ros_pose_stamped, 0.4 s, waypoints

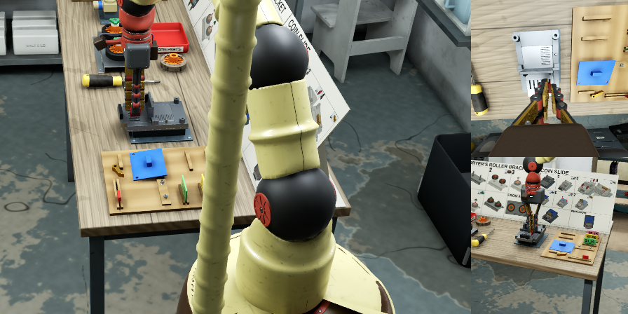R 705 -54 89, -1 0 -100, -94 34 1, 5. Base. Camera -681 656 1113, 65 -48 -60, -53 -84 10
pose: {position: {x: 0.7052, y: -0.0544, z: 0.0886}, orientation: {x: 0.576, y: -0.817, z: -0.002, w: 0.003}}
gripper: {position: 0.0048}
base: {forward: 0.0000, left: 0.0000, turn_left: 0.000}

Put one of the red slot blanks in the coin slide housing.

pose: {position: {x: 0.7056, y: -0.0546, z: 0.0845}, orientation: {x: 0.577, y: -0.817, z: -0.001, w: 0.002}}
gripper: {position: 0.0000}
base: {forward: 0.0000, left: 0.0001, turn_left: 0.000}
